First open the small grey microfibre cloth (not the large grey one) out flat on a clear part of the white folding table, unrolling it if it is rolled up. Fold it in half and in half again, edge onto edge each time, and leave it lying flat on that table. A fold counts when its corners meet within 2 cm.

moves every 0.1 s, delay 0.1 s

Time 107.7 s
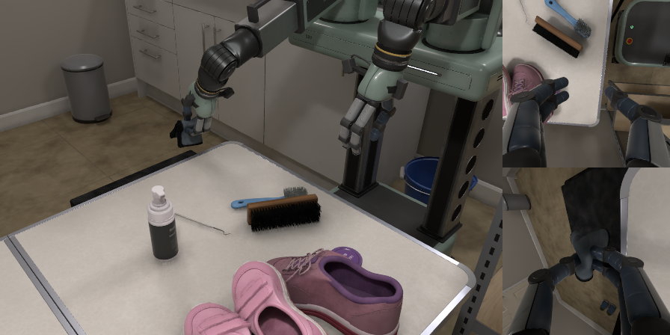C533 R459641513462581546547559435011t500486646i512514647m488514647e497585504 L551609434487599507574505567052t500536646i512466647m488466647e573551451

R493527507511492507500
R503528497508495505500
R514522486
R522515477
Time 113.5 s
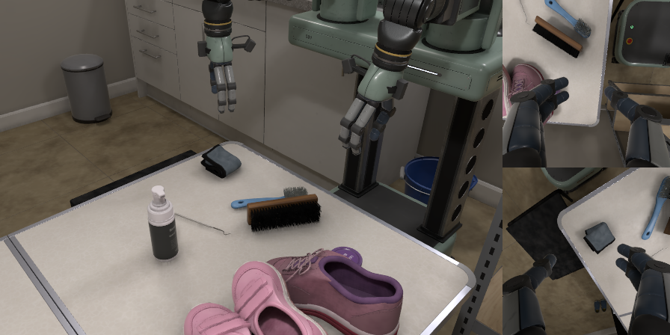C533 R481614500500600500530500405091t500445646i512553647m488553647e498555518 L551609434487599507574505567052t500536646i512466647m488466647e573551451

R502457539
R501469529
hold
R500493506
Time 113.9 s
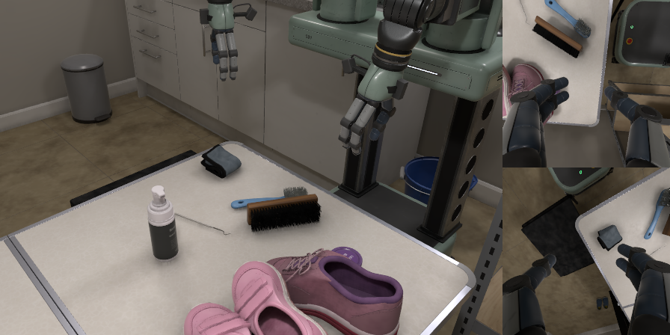C533 R482601512500600500530500405092t500445646i512554647m488553647e500544529 L551609434487599507574505567052t500536646i512466647m488466647e573551451

hold
hold
hold
hold
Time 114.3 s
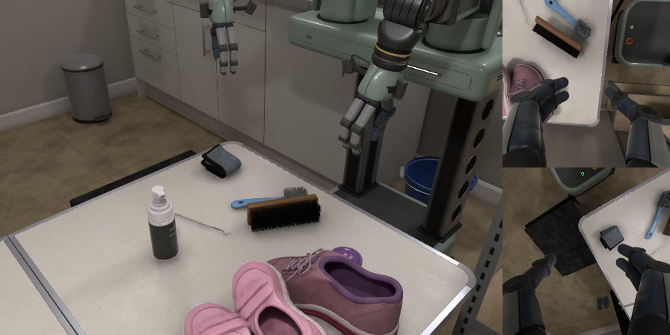C533 R482599514500600500530500405092t500445646i512554647m488553647e500543530 L551609434487599507574505567052t500536646i512466647m488466647e573551451

hold
hold
hold
hold
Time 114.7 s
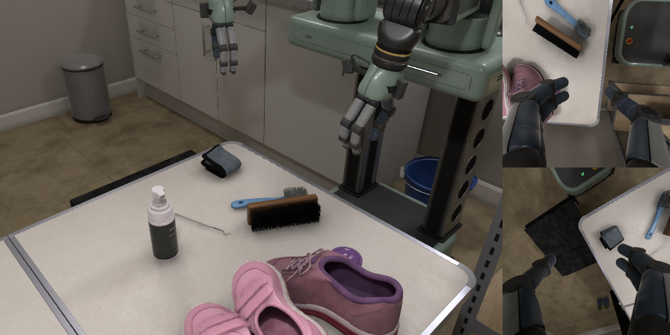C533 R482599514500600500530500405092t500445646i512554647m488553647e500543530 L551609434487599507574505567052t500536646i512466647m488466647e573551451

hold
hold
hold
hold
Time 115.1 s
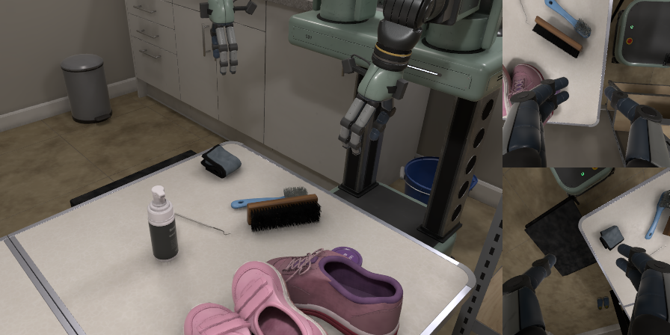C533 R482599514500600500530500405092t500445646i512554647m488553647e500543530 L551609434487599507574505567052t500536646i512466647m488466647e573551451

done
